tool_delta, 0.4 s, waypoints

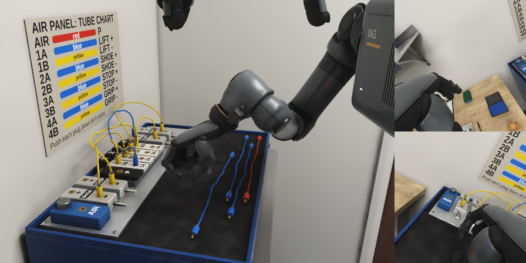R -22 359 670, -9 98 -20, -95 -2 31, 7, tips 18 30 108, 25 62 109, 6 44 75, -13 40 67. L 42 11 320, 0 100 0, 100 0 -1, 96, tips 17 13 122, 29 -106 123, 6 -107 125, -18 -107 121. Base. Camera 453, 0 35 94, 100 0 0

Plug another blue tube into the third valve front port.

R511465549502519530500t500500500i500500500m500500500r500500500 L500500500 B500500500
